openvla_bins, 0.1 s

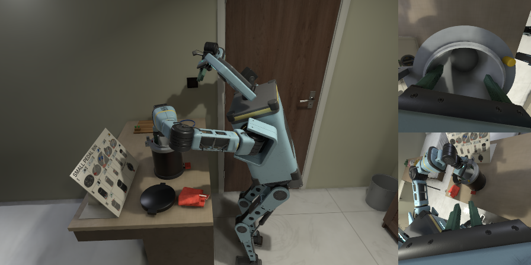R 6 -315 1371, -32 93 -17, -49 -1 87, 20. L -186 68 1315, 5 87 49, 98 5 -19, 95. Base. Camera 1773, -5 -87 -50

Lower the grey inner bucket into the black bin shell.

128 128 128 128 128 128 45 128 128 128 128 128 128 236 128 128 128
